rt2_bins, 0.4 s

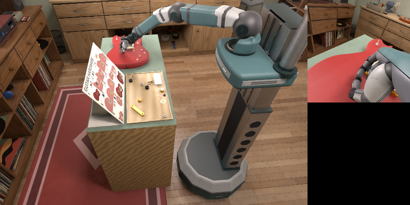R 669 -502 924, 41 14 -90, 31 -95 0, 3, tips 18 33 107, 18 58 108, 6 44 65. Base. Camera 498 804 1728, -3 -69 -72, -100 6 -2

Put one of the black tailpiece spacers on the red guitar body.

0 128 128 111 128 128 128 255 128 128 128 128 128 128 128 128 128 128 128 128
